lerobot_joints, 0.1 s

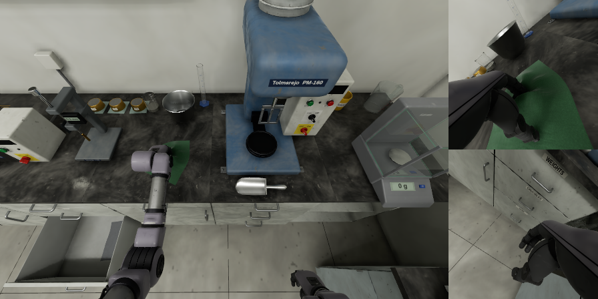R joints -46 0 132 0 -74 0, 132 -269 757, -43 0 -90, 90 0 -43, 41, tips 15 19 124, 23 75 125, 5 75 125, -11 40 66, -27 38 59. L joints 26 0 75 -2 -63 3, 636 274 835, 1 0 -100, -100 -5 -1, 80, tips 15 0 125, 25 -95 126, 5 -94 126, -11 -40 66, -27 -37 60. Torso joints 470. Base. Head 0 57. Camera 230 0 1570, 54 0 -84, 0 -100 0
{"right_j1.pos": -45.8, "right_j2.pos": 0.1, "right_j3.pos": 131.7, "right_j4.pos": 0.4, "right_j5.pos": -74.4, "right_j6.pos": 0.1, "right_grip.pos": 43, "right_thumb_x.pos": 15.3, "right_thumb_y.pos": 18.9, "right_thumb_z.pos": 124.3, "right_index_x.pos": 23.1, "right_index_y.pos": 75.5, "right_index_z.pos": 125.1, "right_middle_x.pos": 5.0, "right_middle_y.pos": 75.1, "right_middle_z.pos": 125.3, "right_ring_x.pos": -11.3, "right_ring_y.pos": 40.2, "right_ring_z.pos": 66.1, "right_little_x.pos": -27.1, "right_little_y.pos": 37.8, "right_little_z.pos": 59.1, "left_j1.pos": 26.1, "left_j2.pos": -0.3, "left_j3.pos": 74.9, "left_j4.pos": -2.4, "left_j5.pos": -63.3, "left_j6.pos": 3.3, "left_grip.pos": 83, "left_thumb_x.pos": 14.6, "left_thumb_y.pos": 0.1, "left_thumb_z.pos": 125.0, "left_index_x.pos": 24.9, "left_index_y.pos": -95.2, "left_index_z.pos": 125.8, "left_middle_x.pos": 5.0, "left_middle_y.pos": -94.5, "left_middle_z.pos": 125.5, "left_ring_x.pos": -11.3, "left_ring_y.pos": -40.4, "left_ring_z.pos": 65.9, "left_little_x.pos": -27.0, "left_little_y.pos": -37.4, "left_little_z.pos": 59.7, "t1.pos": 469.9, "forward.pos": 0.0, "left.pos": 0.0, "turn_left.pos": 0.0, "pan.pos": -0.1, "tilt.pos": 57.4}

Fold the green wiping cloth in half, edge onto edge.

{"right_j1.pos": -46.0, "right_j2.pos": 0.3, "right_j3.pos": 131.8, "right_j4.pos": 0.4, "right_j5.pos": -74.4, "right_j6.pos": 0.2, "right_grip.pos": 43, "right_thumb_x.pos": 15.5, "right_thumb_y.pos": 18.4, "right_thumb_z.pos": 124.8, "right_index_x.pos": 23.1, "right_index_y.pos": 75.3, "right_index_z.pos": 125.1, "right_middle_x.pos": 5.0, "right_middle_y.pos": 75.1, "right_middle_z.pos": 125.6, "right_ring_x.pos": -11.6, "right_ring_y.pos": 40.1, "right_ring_z.pos": 65.7, "right_little_x.pos": -27.1, "right_little_y.pos": 37.7, "right_little_z.pos": 59.2, "left_j1.pos": 25.3, "left_j2.pos": -0.3, "left_j3.pos": 75.0, "left_j4.pos": -2.4, "left_j5.pos": -62.4, "left_j6.pos": 3.3, "left_grip.pos": 100, "left_thumb_x.pos": 15.6, "left_thumb_y.pos": 14.1, "left_thumb_z.pos": 122.0, "left_index_x.pos": 25.9, "left_index_y.pos": -103.2, "left_index_z.pos": 124.8, "left_middle_x.pos": 5.0, "left_middle_y.pos": -105.5, "left_middle_z.pos": 124.5, "left_ring_x.pos": -11.5, "left_ring_y.pos": -40.5, "left_ring_z.pos": 66.0, "left_little_x.pos": -27.0, "left_little_y.pos": -37.7, "left_little_z.pos": 59.2, "t1.pos": 469.6, "forward.pos": 0.0, "left.pos": 0.0, "turn_left.pos": 0.0, "pan.pos": 0.1, "tilt.pos": 57.4}
